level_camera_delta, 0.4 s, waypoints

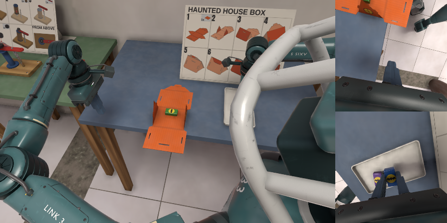R 259 577 576, 0 100 0, 33 0 94, 25. L -230 498 460, 16 99 -3, -19 0 -98, 0. Base. Camera 627, -3 74 67, 100 3 0

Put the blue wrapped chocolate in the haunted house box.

R400407469499491500492 L500500500500500500501 B500500500
